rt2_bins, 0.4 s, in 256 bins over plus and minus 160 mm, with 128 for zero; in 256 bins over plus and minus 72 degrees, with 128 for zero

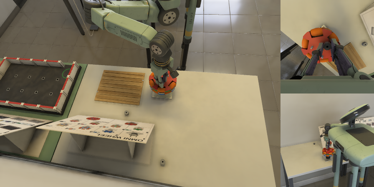R 579 19 136, 1 0 -100, 76 -65 0, 22. Base. Camera 1018 71 838, -45 -18 -88, -17 98 -12

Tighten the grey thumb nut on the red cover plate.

0 127 128 128 128 128 40 255 128 128 128
